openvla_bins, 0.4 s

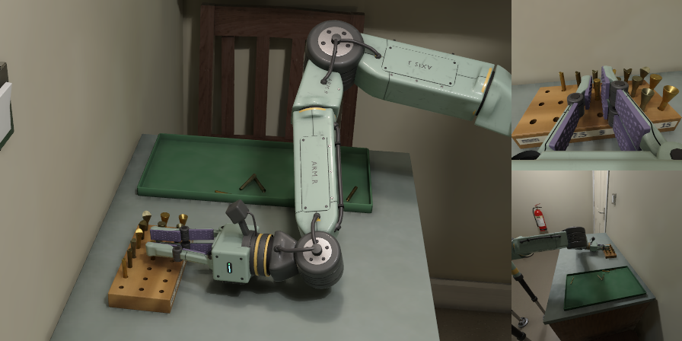R -146 114 1299, -97 -7 22, 22 -44 87, 12. Base. Camera 790, 4 -87 -49

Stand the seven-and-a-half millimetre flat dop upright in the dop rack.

143 118 119 128 128 128 26 128 128 128
